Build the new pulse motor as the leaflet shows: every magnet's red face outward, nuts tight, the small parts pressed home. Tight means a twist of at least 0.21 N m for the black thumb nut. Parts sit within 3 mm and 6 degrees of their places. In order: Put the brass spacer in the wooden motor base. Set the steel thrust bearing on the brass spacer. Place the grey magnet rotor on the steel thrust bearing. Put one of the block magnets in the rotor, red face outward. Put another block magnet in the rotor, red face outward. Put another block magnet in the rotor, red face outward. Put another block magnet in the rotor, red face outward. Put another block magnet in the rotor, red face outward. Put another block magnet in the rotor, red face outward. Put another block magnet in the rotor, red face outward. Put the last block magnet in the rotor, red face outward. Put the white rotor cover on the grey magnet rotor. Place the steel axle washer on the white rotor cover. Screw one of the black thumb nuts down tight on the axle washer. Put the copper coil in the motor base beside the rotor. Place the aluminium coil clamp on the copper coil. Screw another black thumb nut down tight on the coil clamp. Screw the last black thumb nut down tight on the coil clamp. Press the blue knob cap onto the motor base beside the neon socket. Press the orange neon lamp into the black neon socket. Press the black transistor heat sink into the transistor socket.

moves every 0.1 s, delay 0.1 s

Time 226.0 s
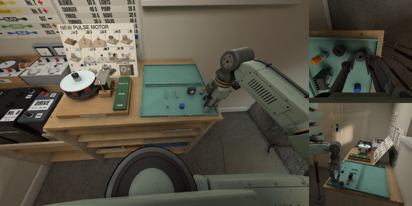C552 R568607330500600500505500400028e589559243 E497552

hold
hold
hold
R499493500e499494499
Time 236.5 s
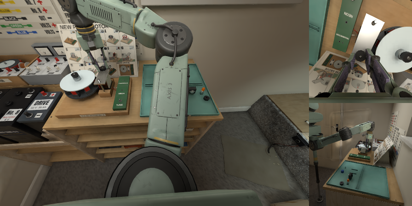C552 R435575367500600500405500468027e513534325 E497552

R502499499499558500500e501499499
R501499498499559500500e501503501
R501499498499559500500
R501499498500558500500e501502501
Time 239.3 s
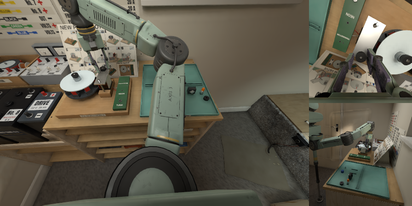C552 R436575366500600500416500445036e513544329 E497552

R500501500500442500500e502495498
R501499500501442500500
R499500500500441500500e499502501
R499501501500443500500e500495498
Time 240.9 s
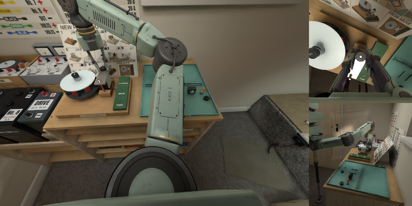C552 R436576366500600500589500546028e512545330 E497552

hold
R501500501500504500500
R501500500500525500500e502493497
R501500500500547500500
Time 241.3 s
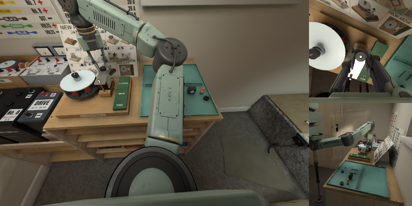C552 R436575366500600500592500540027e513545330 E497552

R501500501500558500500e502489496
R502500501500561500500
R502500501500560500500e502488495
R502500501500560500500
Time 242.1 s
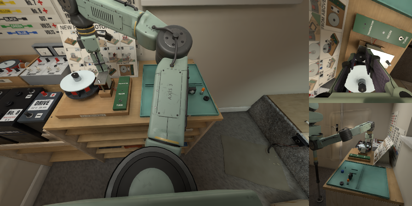C552 R435576366499600500525500403027e514536326 E497552

R502500499499559499500
R502500499499561499500e500501501
R502500499499560500500
R502500499499561500500
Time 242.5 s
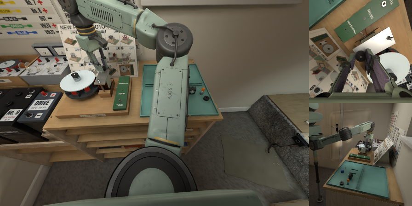C552 R435576366500600501442500419027e514535325 E497552

R502500499499561500500e500501500
R502500499499561500500
R501501499499559500500e500504502
R501501498499560500500
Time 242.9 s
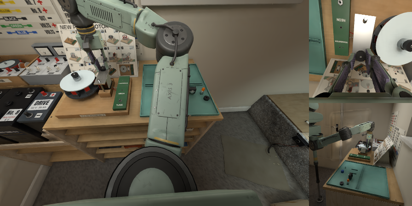C552 R436576366500600501400500494027e514534325 E497552

R501501499499560500500e501503501
R501501499499560500500
R500501499500560501500
R500501499500559500500e501502501
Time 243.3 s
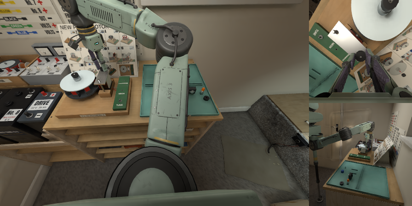C552 R436576366500600500432500574027e514534325 E497552

R500501499500560500500
R500501499500554500500
R500501500500535500500
hold
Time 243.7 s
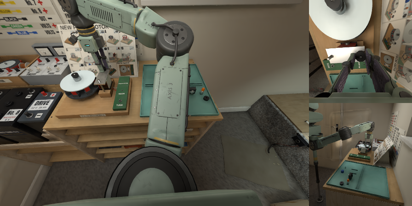C552 R436576366500600500508500600027e514533325 E497552

R501501500500502500500
hold
hold
R500500500500500500500
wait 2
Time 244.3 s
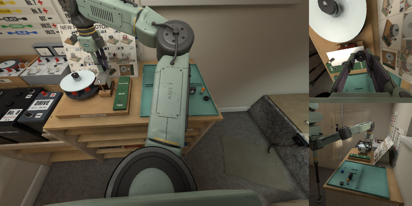C552 R436576366500600500513500599027e514533324 E497552

hold
R500500500500500500515
R500500500500500500509
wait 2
R500500500500498500500
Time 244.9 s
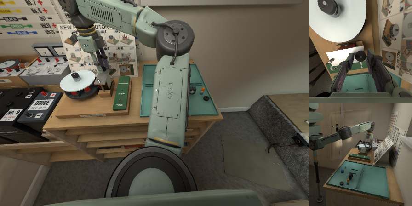C552 R436576366500600500513500599036e514533324 E497552

R500500500500480500500
R500500500500458500500
R500500500500446500500e500511505
R500500500500444500500
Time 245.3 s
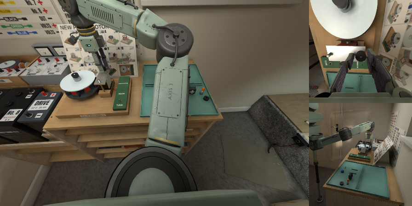C552 R436576366500600500481500598036e514536326 E497552

R501500500500443500500e499510505
R500500500500443500500
R501500500500444500500e499510504
R501501501500443500500
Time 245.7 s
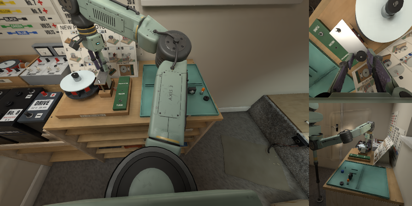C552 R436576366500600500414500551036e514540328 E497552

R500501501500443500500e498509504
R499500500501443500500
R500499499501444500500e499501501
R500500500500443500500e500495498
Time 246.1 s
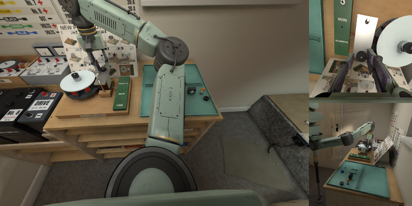C552 R436576366499600500405499468036e513545329 E497552

R500500501500443500500
R500501501500443500500e498505502
R499501500500443500500e500496498
R499500500501443500500e501495498
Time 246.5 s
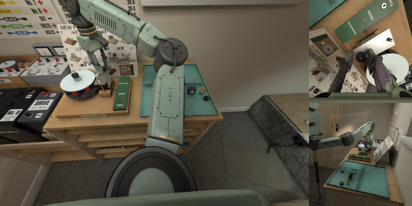C552 R436576366500600499462499408036e513545329 E497552

R500499500501444500500
R500500500500444500500e500503501
R500500500500444500500e501495498
R500499500500443500500e500498499
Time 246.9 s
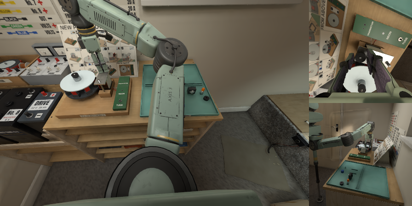C552 R436576366500600500545500411036e513545329 E497552

R500500500500443500500
R500501500500445500481e501498499
R500500500500463500500
Re501494498
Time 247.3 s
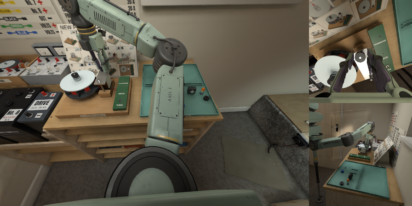C552 R436576366500600500597500474036e513544329 E497552

R500500500500497500500
hold
hold
hold
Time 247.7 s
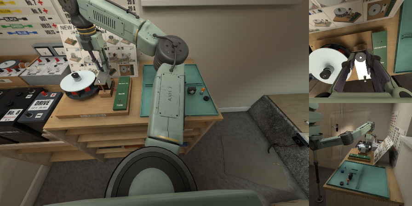C552 R436576366500600500599500489028e513543329 E497552

hold
R502500500500503500500
R502500500500520500500
R502500500500542499500e500492497
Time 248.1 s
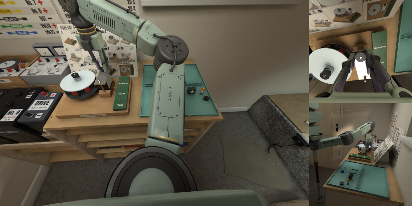C552 R436576366499600500599501488027e513543329 E497552

R502500500500554499500
R502501500500558500500e503489495
R502501500499558500500
R502500500499558499500e500488495
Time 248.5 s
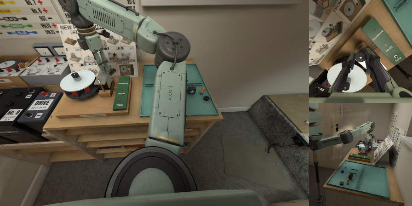C552 R436576366499600500567501425027e514539327 E497552

R501500500499559499500
R502500500500557499500e500488494
R502500500500557500500e500496498
R501500500499557500500
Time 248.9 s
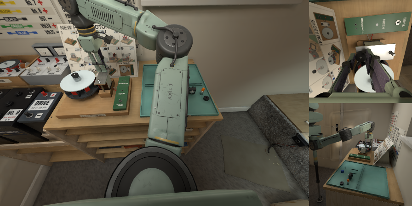C552 R436576366500600500487500401027e514535325 E497552

R501500500499557500500
R501500500500558500500e501500500
R501501500500556500500
R501501500500557500500e501502501
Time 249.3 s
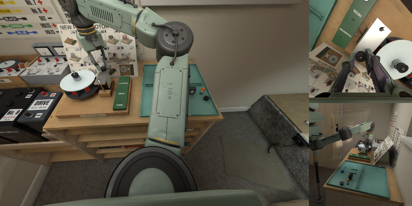C552 R436576366500600500417500444027e514534325 E497552

R501501500500557500500
R501501500500557500500e501503501
R501501500500558500500
R501501500500556500500
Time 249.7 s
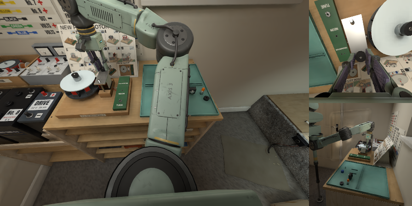C552 R436576366500600500404500527027e514535325 E497552

R501501500500557500500e501502501
R501501500500556500500
R501501500500557500500
R501501500500556500500e500488494
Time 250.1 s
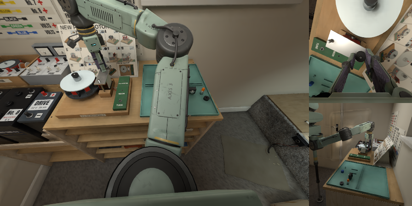C552 R436576366500600500456500590027e514534325 E497552

R501500500500537500500
R501500500500514500500
hold
hold
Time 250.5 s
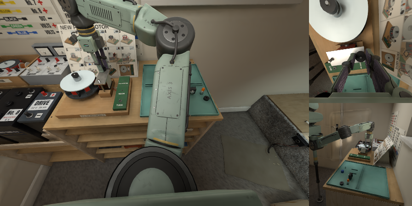C552 R436576366499600500510500599027e514531323 E497552

R501500500500500499515
R501500500500500499509
R501500500
hold
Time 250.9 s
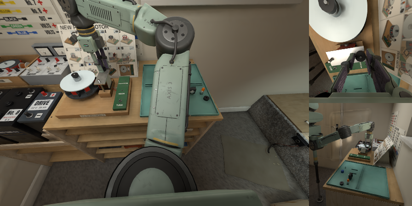C552 R436576366500600500511500599034e514531323 E497552

R500500500500491500500
R499500500499469500500
R500501500499451500500e501511505
R500501500500444501500
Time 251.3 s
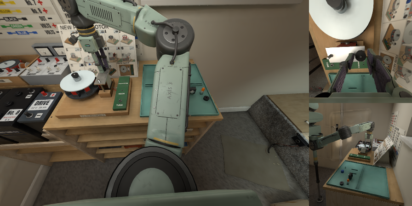C552 R436576366500600500490500599036e514533324 E497552

R501499500500443500500e501511505
R501500500500444500500
R500500500500444500500e499511505
R500501501500443500500
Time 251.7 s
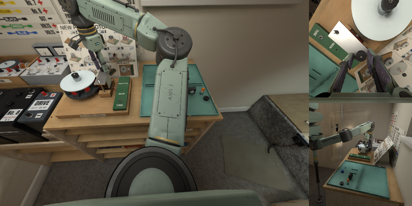C552 R436576366500600500419500558036e514538327 E497552

R500500500500443500500e498510504
R500500500500443500500
R500500500500443500500e498508503
R499501500501443500500
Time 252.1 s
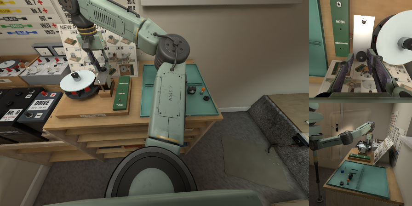C552 R436576366500600499403500476036e513543329 E497552

R499501500501444500500e500501501
R500501500500444500500e500495499
R501500500500443500500
R500500501500443500500e499504501
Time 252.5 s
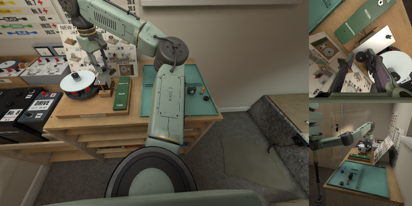C552 R436576366500600500454500411036e513544329 E497552

R500501501500444500500e500495498
R499500500500444500500e499496499
R499499499500443500500
R499500499500444500500e499502501
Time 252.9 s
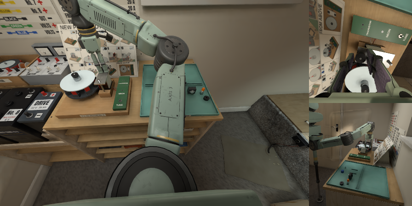C552 R436576366500600500538500407036e513544329 E497552

R500500500500443500500e501495498
R501499500501444500500e501498499
R500500499500452500481
R500501500500475500500
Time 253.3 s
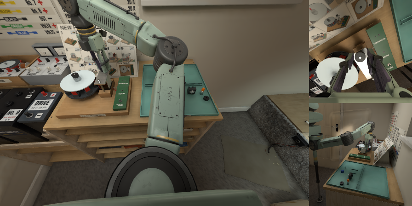C552 R436576366500600500595500468036e513544329 E497552

hold
hold
hold
hold
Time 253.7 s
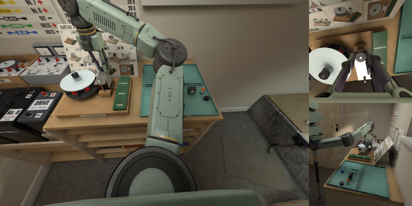C552 R436576366500600500600500490028e513545330 E497552

hold
hold
R502499499500509500500
R502499500499531500500e503493497
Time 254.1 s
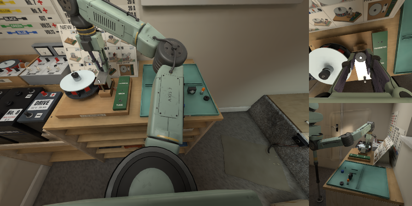C552 R435576366500600500599500490027e513546330 E497552

R502499500499550500500
R502499500500557500500e503489496
R502499500500558499500
R502499500500558499500e501488495
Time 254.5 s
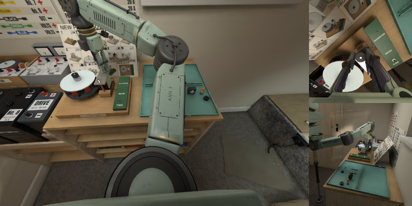C552 R436576366499600500575500434027e513543328 E497552

R502499499500558500500
R502499499500558500500e502487494
R503499499499559500500
R503499499499558500500e501486494
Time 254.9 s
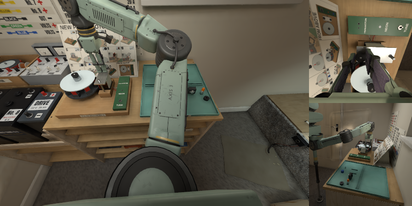C552 R436576366499600500499500400027e514538326 E497552

R503499499499559499500e501492496
R503499500499559499500
R503499500499558500500
R502499500499558500500e501503501
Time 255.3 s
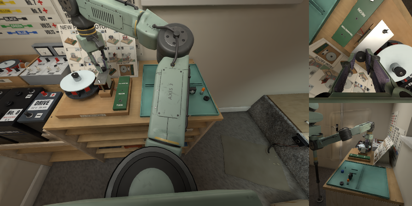C552 R436576366500600500423500436027e514534325 E497552

R502499500499558500500
R502499500499558500500e500500500
R502499500500558500500e501500500
R501499500500558500500
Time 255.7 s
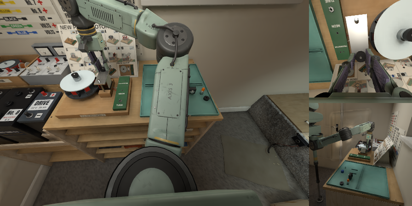C552 R436577366500600500401500516027e514534325 E497552

R501499500500557500500e500501501
R501499500500559500500
R501499501500558500500
R501499501500557500500e499487494
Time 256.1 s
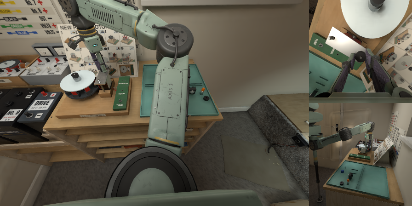C552 R436577366500600500448500586027e514535325 E497552

R501499501500550500500
R501499501500528500500
hold
hold
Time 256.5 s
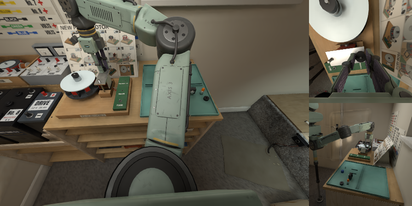C552 R436577366499600500510500599027e514531323 E497552

R501499501500500500515
R501499501500500500509
hold
hold
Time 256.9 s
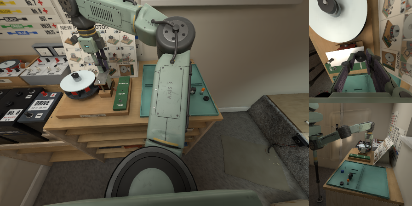C552 R436577366499600500511500599031e514531323 E497552

R500500500500499500500
R500500500500481500500
R500500499500458500500e499509505
R500500499500445500500
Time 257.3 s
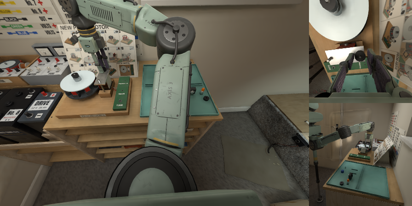C552 R436577366499600500500500600036e514532324 E497552

R500500499500442499500e499512506
R500500500500442500500
R500500500500442500500e499511505
R501501501500442500500
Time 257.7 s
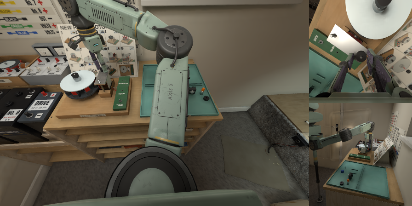C552 R436576366500600500425500566036e514537326 E497552

R500500501500442500500e497510505
R500501500500442500500
R500500500501442500500e499509504
R500500500500443500500
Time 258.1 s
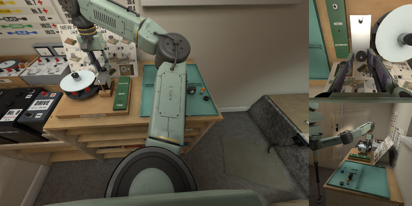C552 R436576366500600500401499485036e514542328 E497552

R500500500500443500500e498508503
R500501500500441500500e500498499
R500500500501441500500e501495498
R500499500501442500500
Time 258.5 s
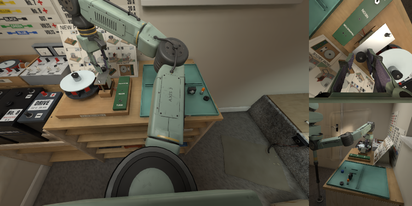C552 R436577366500600499448499415036e513544329 E497552

R500500500500442500500e499502501
R500501501500443500500e501495498
R500500500500443500500
R500500499500443500500e498505502
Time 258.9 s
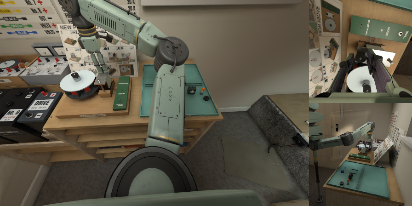C552 R436576366500600500533500405036e513544329 E497552

R499501500500442500500e501496498
R500499500501442500500e502495498
R500499499501442500500e500503501
R500501500500443500500e501501500
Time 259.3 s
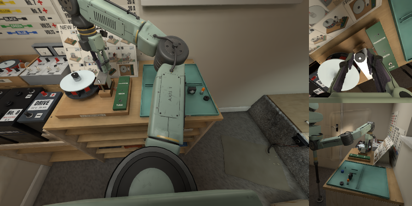C552 R436576366500600500593500464036e513544329 E497552

R500501500500444500481e501496499
R501499500500462500500
hold
R500500500500498500500
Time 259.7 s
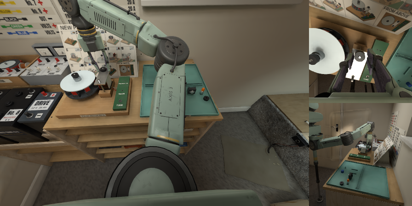C552 R436577366500600500593500538036e514544329 E497552

hold
hold
hold
hold
